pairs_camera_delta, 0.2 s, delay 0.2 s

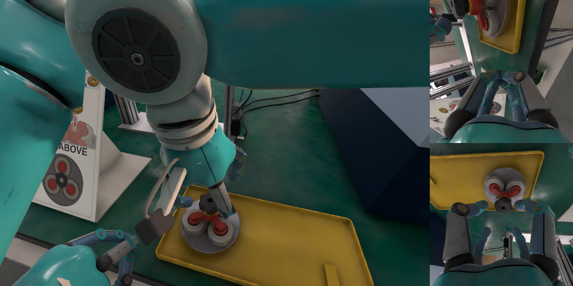R -7 66 277, 15 63 76, -48 -63 62, 62, tips 0 -37 123, 37 0 123, 0 38 123, -38 0 123. L -127 148 268, 20 4 98, 58 80 -15, 0, tips 0 5 122, 5 0 124, 0 -5 124, -4 0 124. Base. Head 12 36. Camera 331, 0 -81 -59

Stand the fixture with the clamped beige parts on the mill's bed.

R: position x=+1 y=-2 z=-3 rotation rx=+1.3 ry=-10.8 rz=-12.5 grip=+1 thumb thumb_x=+0 thumb_y=+0 thumb_z=+0 index index_x=+0 index_y=+0 index_z=+0 middle middle_x=+0 middle_y=-1 middle_z=+0 ring ring_x=+0 ring_y=+0 ring_z=+0 | L: position x=+0 y=+0 z=+0 thumb thumb_x=+0 thumb_y=-29 thumb_z=-26 index index_x=-41 index_y=+0 index_z=-45 middle middle_x=+0 middle_y=+42 middle_z=-46 ring ring_x=+41 ring_y=+0 ring_z=-45
